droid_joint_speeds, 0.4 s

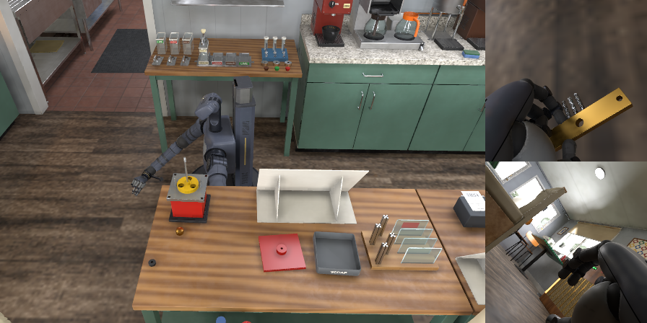R joints 35 25 -61 50 -3 52 30, 598 -60 207, 53 69 -49, 6 55 83, 45, tips 15 17 124, 24 77 125, 7 76 125, -10 40 66, -21 40 59. L joints 20 77 -87 104 -2 -20 112, 273 365 75, -21 -31 -92, -93 -21 29, 10, tips 18 -29 107, 18 -63 108, 6 -45 63, -10 -42 56, -22 -42 51. Torso joints 131. Base. Camera 198 1784 2000, -13 -75 -65, -99 16 1

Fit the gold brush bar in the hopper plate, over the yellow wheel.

[-0.18, -0.02, 0.13, 0.12, 0.00, 0.09, -0.36, 0.54, 0.000, 0.000, 0.000, 0.000, 0.000, 0.000, 0.000, 0.000, 0.000, 0.000, 0.000, 0.000, 0.000, 0.000, 0.000, 1.30, -0.11, -1.14, -0.07, 2.11, 0.36, -1.59, 1.00, 0.000, 0.000, 0.000, 0.000, 0.000, 0.000, 0.000, 0.000, 0.000, 0.000, 0.000, 0.000, 0.000, 0.000, 0.000, 0.000, 0.000, 0.000, 0.000]
